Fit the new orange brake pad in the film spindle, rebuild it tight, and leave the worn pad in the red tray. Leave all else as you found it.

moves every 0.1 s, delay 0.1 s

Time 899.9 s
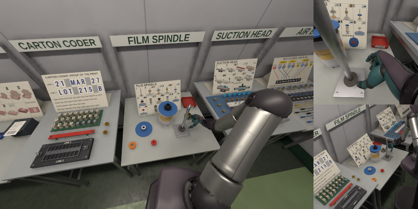C548 R568688363446584507512499599050t515502624i515591626m506543574r490540566l479539559e587564303 E513548

R477530494
R480528499
R485522500
R491513500
hold
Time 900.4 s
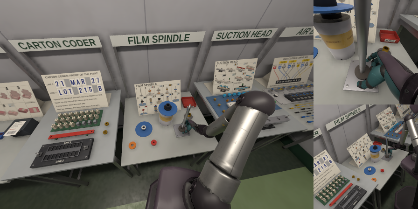C548 R558700359446584505509500600050t515502624i515591626m506543574r490540566l478539560e588573310 E513548

hold
hold
Rt500506500i500496500
Rt500512500i500490500
Rt500512500i500490500
Rt500511500i500490500
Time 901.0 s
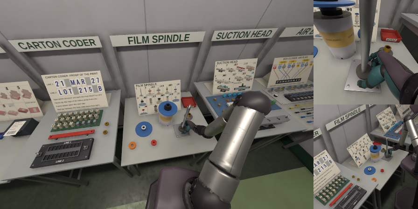C548 R557702360446584505509500600042t515508624i515587626m506543574r490540566l478539560e587574311 E513548

Rt500510500i500490500
Rt500501500i500497500
Rt501507499i501491499m501500498r500500498l501501498
Rt501514498i502485498m501500497r500500497
Rt501516498i502484498m500500497l501501497
Rt501519497i501482497m500500497r500500497
